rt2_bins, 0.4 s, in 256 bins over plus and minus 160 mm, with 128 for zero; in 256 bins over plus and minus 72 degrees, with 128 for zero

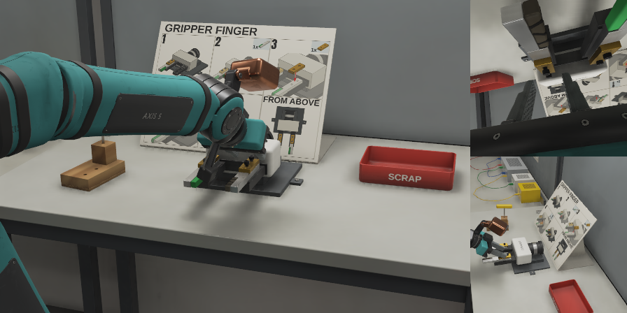R 540 -93 102, 80 -7 -59, 8 100 0, 40. Base. Camera -666 -395 536, 91 25 -34, 26 -97 -2

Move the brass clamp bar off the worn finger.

0 133 128 117 128 128 128 180 128 128 128
